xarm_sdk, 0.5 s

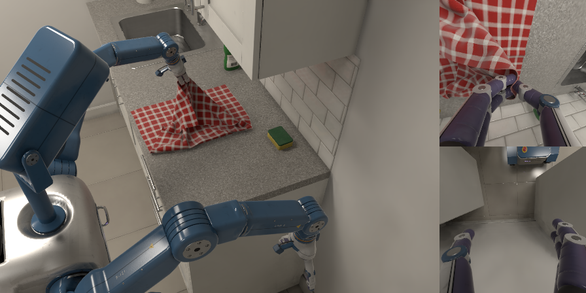R 659 -225 1014, 0 0 -100, 0 100 0, 126, tips 0 -75 146, 12 74 147, -12 74 147. L 614 632 1080, 30 30 -91, -8 95 29, 0, tips 0 7 146, 12 -2 148, -12 -2 147. Camera 253 -686 2095, 25 65 -72, 93 -38 -2
right.set_servo_cartesian([659.4, -224.5, 1014.5, 180.0, -0.2, 180.0])
right.set_gripper_position(850)
right.move_thumb(0.0, -74.9, 145.6)
right.move_index(11.5, 73.6, 146.7)
right.move_middle(-11.5, 73.6, 146.7)
left.set_servo_cartesian([613.8, 631.9, 1080.5, 162.5, 18.3, 179.3])
left.set_gripper_position(0)
left.move_thumb(0.0, 7.3, 145.9)
left.move_index(11.5, -1.9, 147.7)
left.move_middle(-11.5, -2.2, 147.0)

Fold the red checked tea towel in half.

right.set_servo_cartesian([659.4, -224.7, 1014.5, 180.0, -0.1, 180.0])
left.set_servo_cartesian([613.4, 639.7, 1071.8, 161.7, 18.6, 178.8])
left.move_thumb(0.0, -10.4, 136.8)
left.move_index(11.5, 12.9, 140.2)
left.move_middle(-11.5, 11.5, 140.3)
